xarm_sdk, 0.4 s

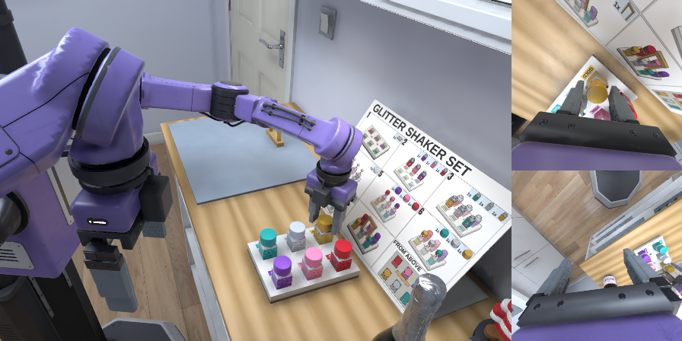R 334 -261 323, 0 0 -100, 0 100 0, 94. L 593 85 79, 0 0 -100, 82 -57 0, 47. Base. Camera 490 -527 654, -7 81 -59, 100 9 1
right.set_servo_cartesian([334.4, -260.6, 322.9, 179.9, 0.0, -180.0])
right.set_gripper_position(850)
left.set_servo_cartesian([593.4, 84.5, 78.7, -179.9, -0.2, 55.2])
left.set_gripper_position(424)
base.move(0.0, 0.0, 0.0)

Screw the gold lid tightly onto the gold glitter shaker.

right.set_servo_cartesian([334.4, -260.5, 323.0, 180.0, 0.0, -180.0])
left.set_servo_cartesian([593.1, 83.9, 78.8, -180.0, -0.2, 107.8])
left.set_gripper_position(62)
base.move(0.1, 0.0, 0.0)
